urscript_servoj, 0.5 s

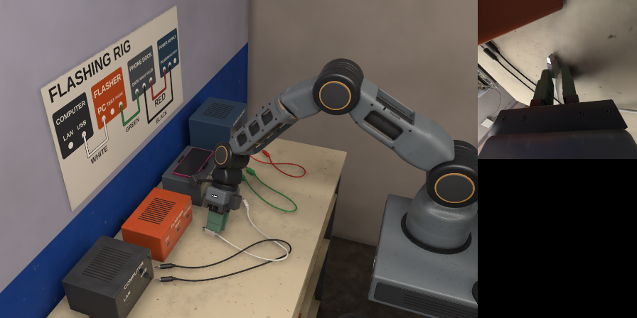R joints -1 52 88 41 44 -24, 583 96 25, 5 46 -89, -10 -88 -47, 17. Torso joints 499. Base. Camera 207 938 871, 29 -77 -57, -94 -35 0
servoj([-0.0170, 0.9144, 1.5297, 0.7235, 0.7712, -0.4169])
rq_move(210)
set_torso([0.499])
set_base([0.000, 0.000, 0.0000])

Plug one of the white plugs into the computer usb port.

servoj([-0.0245, 0.9269, 1.5252, 0.7330, 0.7619, -0.4207])
set_base([0.000, 0.000, -0.0003])
